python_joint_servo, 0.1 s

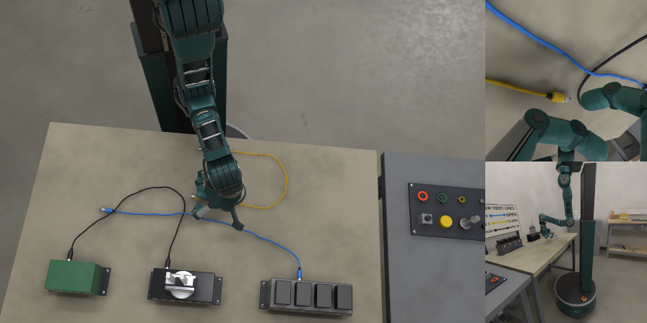R joints 0 -11 122 9 -107 114, 282 -54 860, -19 -48 -86, -31 -80 52, 36, tips 0 29 107, 22 13 137, -22 13 137. Torso joints 743. Base. Camera 617 -91 2020, -33 14 -93, 29 96 4
arm.servo_j([-0.005, -0.201, 2.124, 0.150, -1.864, 1.995])
arm.gripper.move(0.036)
arm.move_thumb(0.000, 0.029, 0.107)
arm.move_index(0.022, 0.013, 0.137)
arm.move_middle(-0.022, 0.013, 0.137)
torso.move(0.743)
base.move(0.000, 0.000, 0.000)

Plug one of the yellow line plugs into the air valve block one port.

arm.servo_j([-0.005, -0.201, 2.120, 0.150, -1.860, 1.995])
arm.gripper.move(0.037)
arm.move_thumb(0.000, 0.030, 0.106)
